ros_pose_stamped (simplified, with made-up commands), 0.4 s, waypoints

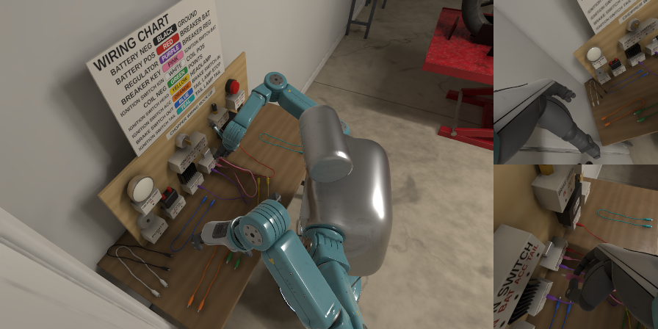R 543 -131 1006, 61 34 -71, -25 -77 -59, 1, tips 18 35 106, 19 58 108, 6 45 65. L 329 341 1283, 0 0 -100, -100 0 0, 96, tips 15 12 123, 21 -106 124, 4 -106 125. Base. Camera 171 576 1927, 20 -59 -78, -97 -25 -6
right_pose: {position: {x: 0.5430, y: -0.1314, z: 1.0059}, orientation: {x: -0.899, y: 0.221, z: -0.277, w: 0.258}}
right_gripper: {position: 0.0012}
right_thumb: {thumb_x: 0.0176, thumb_y: 0.0349, thumb_z: 0.1063}
right_index: {index_x: 0.0187, index_y: 0.0576, index_z: 0.1083}
right_middle: {middle_x: 0.0064, middle_y: 0.0447, middle_z: 0.0648}
left_pose: {position: {x: 0.3288, y: 0.3415, z: 1.2829}, orientation: {x: -0.707, y: 0.707, z: 0.000, w: 0.000}}
left_gripper: {position: 0.0960}
left_thumb: {thumb_x: 0.0151, thumb_y: 0.0120, thumb_z: 0.1231}
left_index: {index_x: 0.0212, index_y: -0.1056, index_z: 0.1242}
left_middle: {middle_x: 0.0041, middle_y: -0.1062, middle_z: 0.1253}
base: {forward: 0.0000, left: 0.0000, turn_left: 0.000}

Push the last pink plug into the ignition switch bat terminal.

right_pose: {position: {x: 0.5817, y: -0.0877, z: 1.0261}, orientation: {x: -0.876, y: 0.226, z: -0.263, w: 0.334}}
right_gripper: {position: 0.0000}
right_thumb: {thumb_x: 0.0186, thumb_y: 0.0404, thumb_z: 0.1038}
right_index: {index_x: 0.0196, index_y: 0.0521, index_z: 0.1051}
right_middle: {middle_x: 0.0064, middle_y: 0.0447, middle_z: 0.0636}
left_pose: {position: {x: 0.3289, y: 0.3414, z: 1.2828}, orientation: {x: -0.707, y: 0.707, z: 0.000, w: 0.000}}
